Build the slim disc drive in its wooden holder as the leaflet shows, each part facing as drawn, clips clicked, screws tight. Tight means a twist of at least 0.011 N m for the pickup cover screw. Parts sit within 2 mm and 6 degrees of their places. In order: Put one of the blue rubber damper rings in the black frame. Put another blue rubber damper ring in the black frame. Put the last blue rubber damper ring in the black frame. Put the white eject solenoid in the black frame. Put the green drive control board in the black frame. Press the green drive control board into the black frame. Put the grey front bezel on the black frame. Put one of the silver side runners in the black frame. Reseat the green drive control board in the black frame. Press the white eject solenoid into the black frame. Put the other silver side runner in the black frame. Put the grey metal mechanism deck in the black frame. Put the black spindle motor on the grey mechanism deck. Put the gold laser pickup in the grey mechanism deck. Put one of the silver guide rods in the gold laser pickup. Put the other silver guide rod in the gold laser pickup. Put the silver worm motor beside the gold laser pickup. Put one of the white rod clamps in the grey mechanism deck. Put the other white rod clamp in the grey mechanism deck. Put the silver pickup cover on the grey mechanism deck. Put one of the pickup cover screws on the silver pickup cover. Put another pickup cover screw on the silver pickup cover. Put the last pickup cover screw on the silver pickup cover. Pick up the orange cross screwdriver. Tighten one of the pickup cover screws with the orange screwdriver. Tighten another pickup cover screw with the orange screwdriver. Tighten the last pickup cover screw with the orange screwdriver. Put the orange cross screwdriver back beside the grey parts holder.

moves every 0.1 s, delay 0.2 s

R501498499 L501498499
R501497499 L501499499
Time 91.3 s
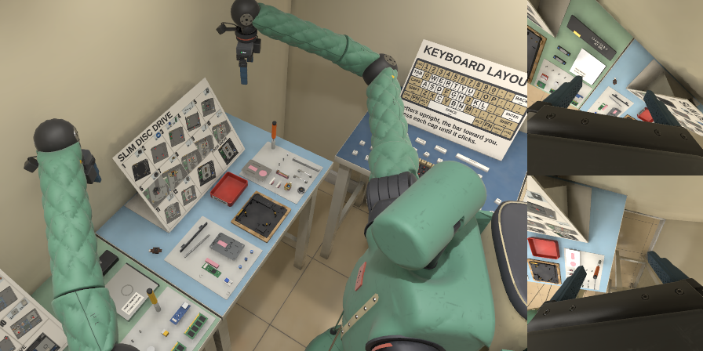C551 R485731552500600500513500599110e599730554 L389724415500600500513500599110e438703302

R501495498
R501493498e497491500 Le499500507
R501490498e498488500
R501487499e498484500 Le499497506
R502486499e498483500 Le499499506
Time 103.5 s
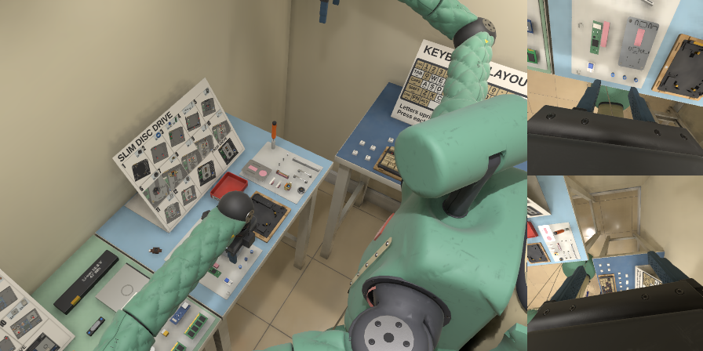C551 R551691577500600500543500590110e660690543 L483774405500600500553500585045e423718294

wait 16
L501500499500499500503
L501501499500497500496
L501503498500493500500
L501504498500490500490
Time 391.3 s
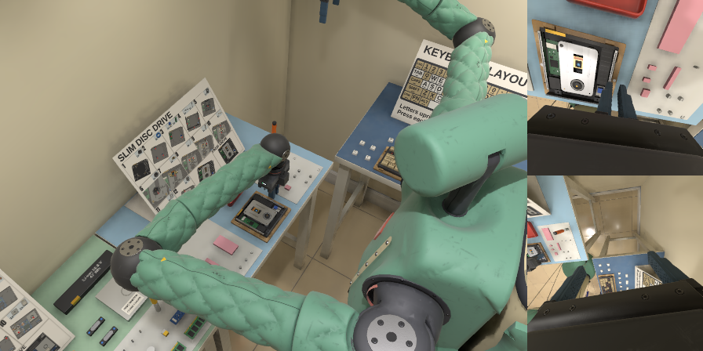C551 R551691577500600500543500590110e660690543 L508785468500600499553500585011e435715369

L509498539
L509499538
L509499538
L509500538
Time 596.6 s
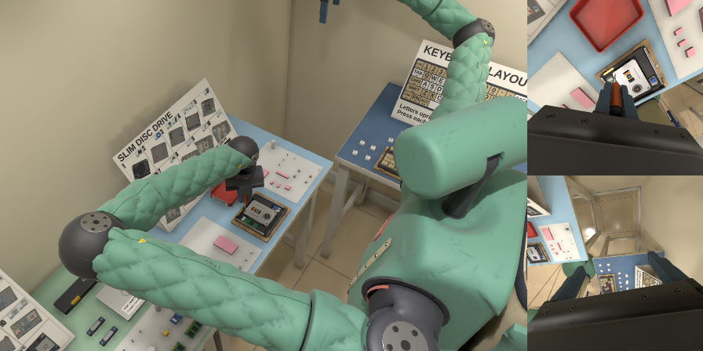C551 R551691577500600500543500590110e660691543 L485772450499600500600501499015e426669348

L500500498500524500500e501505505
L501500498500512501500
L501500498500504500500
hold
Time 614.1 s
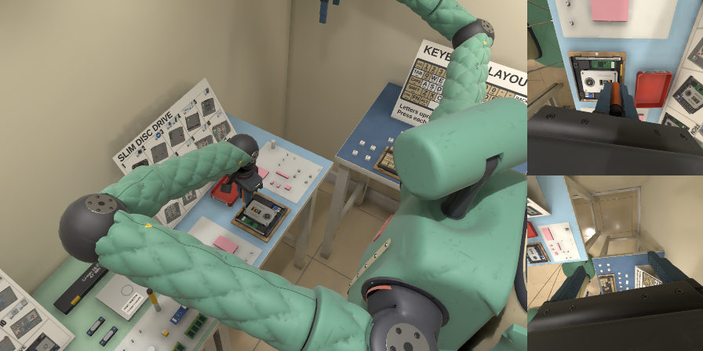C551 R551691577500600500543500590110e660691543 L485770450500600500417500555015e430657351

L501498499500448500500
L500499498500447501500
L500499498500448501500e505494508
L500498499500448500500e506492509
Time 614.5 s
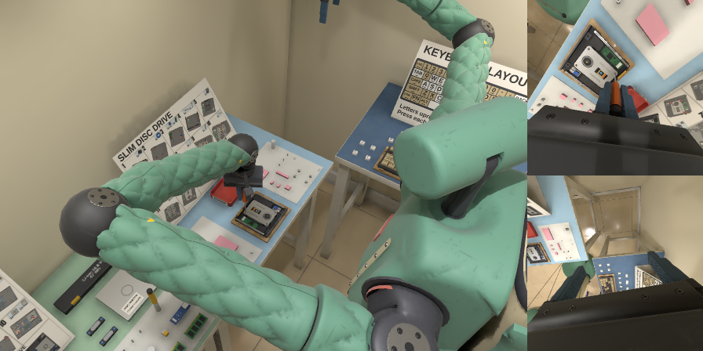C551 R551691577500600500543500590110e660691543 L485770450501600500401500484015e431655352

L501498499500448500500
L501498499500450500500
L501499499500463500500
L500500499500477500500
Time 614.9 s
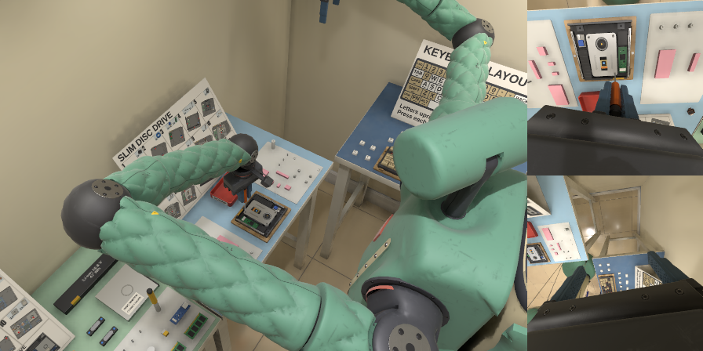C551 R551691577500600500543500590110e660691543 L485770450500600500439500421015e433650354

L500501499500490500500
L500501499
L501502499
L501502499
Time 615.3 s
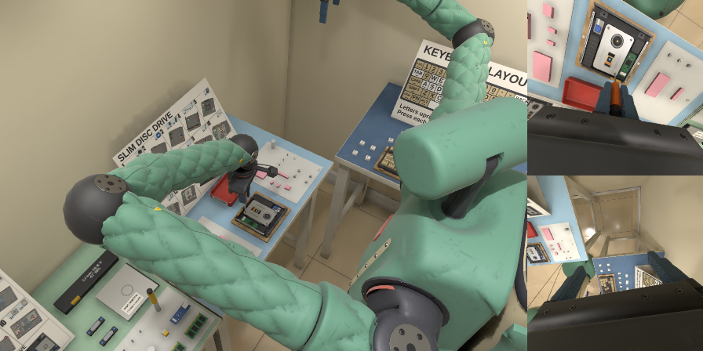C551 R551691577500600500543500590110e660691543 L485771450501600500465500406015e434650355

hold
hold
L501501498501505500500
L501501498501513500500
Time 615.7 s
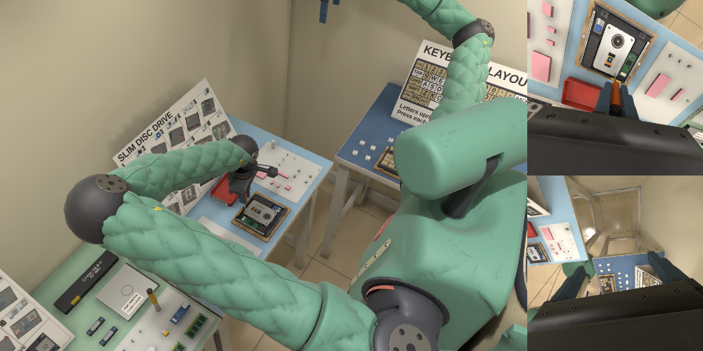C551 R551691577500600500543500590110e660691543 L485771450500600499465500406015e434650355

L501501498500522500500
L501501499500531500500e498510504
L500501499500540500500e497511503
L500502498500546500500e496514502
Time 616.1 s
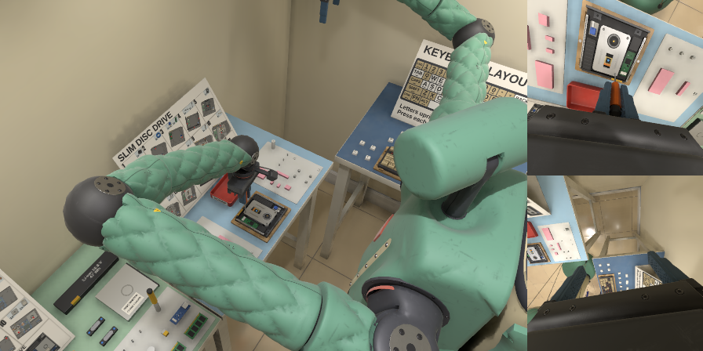C551 R551691577500600500543500590110e660691543 L485771450500600500445500417015e433651354

L500502498500549500500e496515501
L500501498500549500500e497514501
L500501498500549500500e497514502
L500501498500550500500e497513502
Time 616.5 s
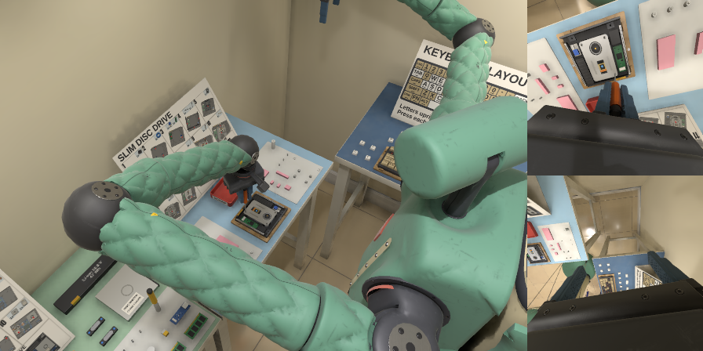C551 R551691577500600500543500590110e660691543 L485771450500600500406500467015e431655353

L501501498500550500500e497512503
L501501498500550500500e498512503
L501501498500550500500e498512502
L500501498500551500500e498513502
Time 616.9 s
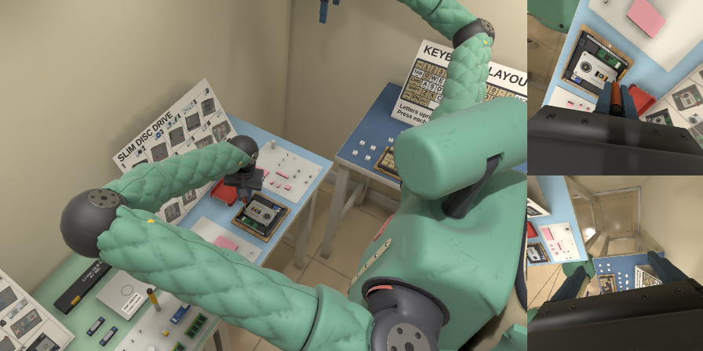C551 R551691577500600500543500590110e660691543 L485771450500600500407500536015e430657352

L500501498500550500500e497512502
L500501498500549500500e498512503
L500501498500549500500e499511503
L500501498500550500500e499511504
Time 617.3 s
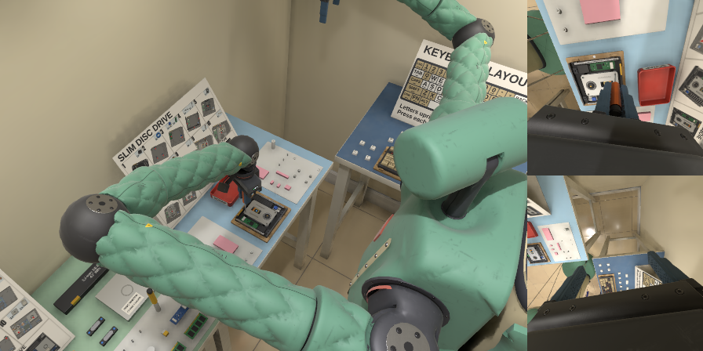C551 R551691577500600500543500590110e660691543 L485771450500600500453500588015e429660351

L500501498500550501500
L500501498500549501500
L501500498500549500500
L501500498499549500500e500509504
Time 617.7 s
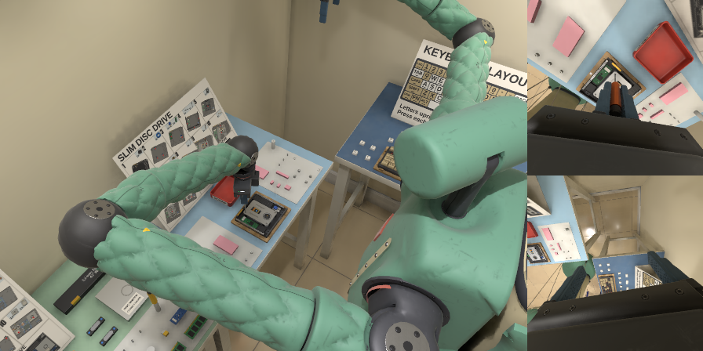C551 R551691577500600500543500590110e660691543 L485772450500600500523500597015e428662350

L501500498499550500500e501507505
L501500498500550500500e500507505
L501500498500549500500
L501500498500549500500
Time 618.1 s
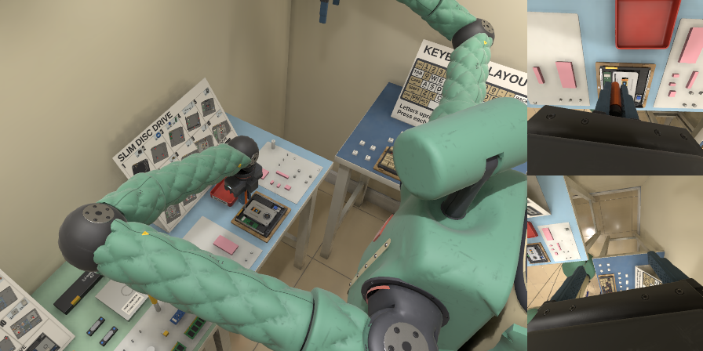C551 R551691577500600500543500590110e660691543 L485772450500600500581500559015e428664349

L501500498500549500500
L501500498499548500500e500507504
L501500498499537500500e501505505
L500500499499525500500e501505505
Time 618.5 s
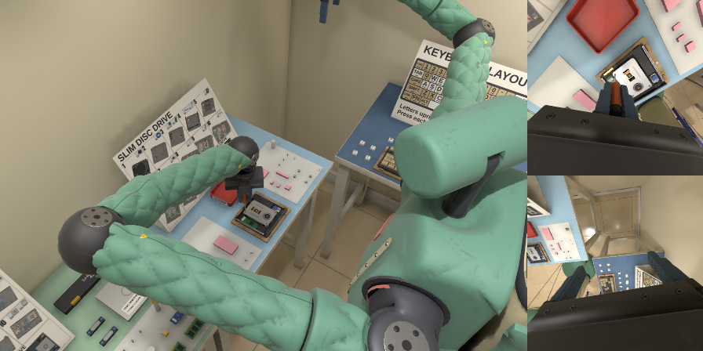C551 R551691577500600500543500590110e660691543 L485772450500600501600500501015e427666349

L500500498500512500500e500505504
L500500498500505500500
hold
hold
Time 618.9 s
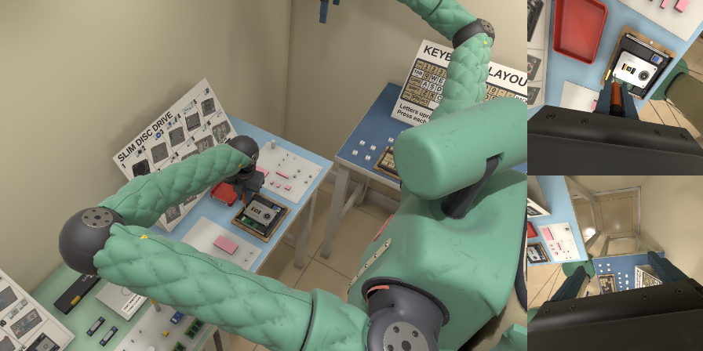C551 R551691577500600500543500590110e660691543 L485772450500600500593500462015e427666349

L501497498
L501494498500498500500
L500494499500493500500
L500495499500486500500
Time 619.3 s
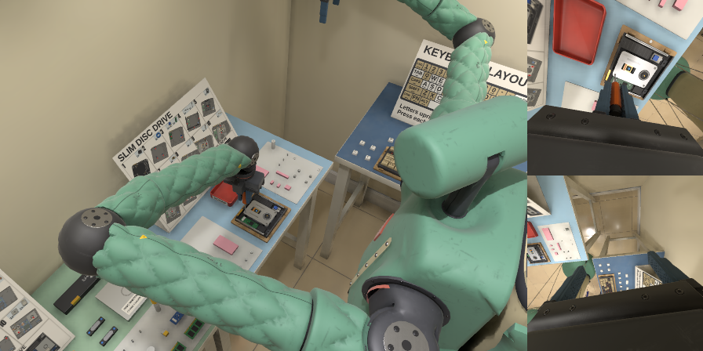C551 R551691577500600500543500590110e660691543 L485772450500600500592500462015e427666349

L501497499500471500500
L501498499500457500500e502499506
L500499499500450500500e503498506
L500498499500448500500e503498506
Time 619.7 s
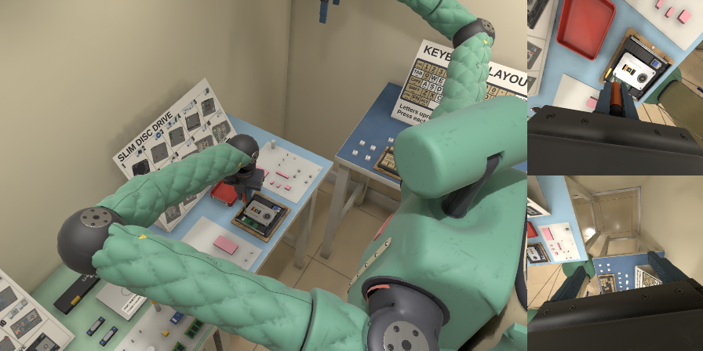C551 R551691577500600500543500590110e660691543 L485770450500600500600500492015e427665349

L500499499500448500500e502500505
L500498499500448500500e502499505
L501499498501448500500e502499506
L501498498501447500500e502498506
